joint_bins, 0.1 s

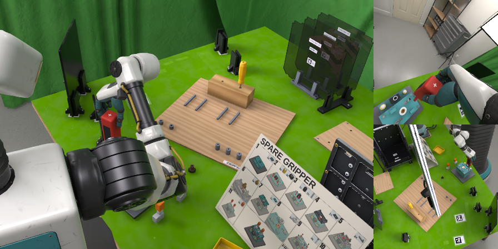R joints 29 24 100 53 -99 -34, 513 -272 288, -1 2 -100, 64 77 1, 35, tips 28 17 127, 21 68 127, 4 65 125, -12 69 122, -28 71 109. Torso joints 461. Base. Camera -435 -99 1088, 69 -31 -66, -38 -92 3

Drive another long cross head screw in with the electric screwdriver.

128 128 128 128 128 128 54 128 128 128 128 128 128 128 128 128 128 128 128 128 128 128 128 128 128 128
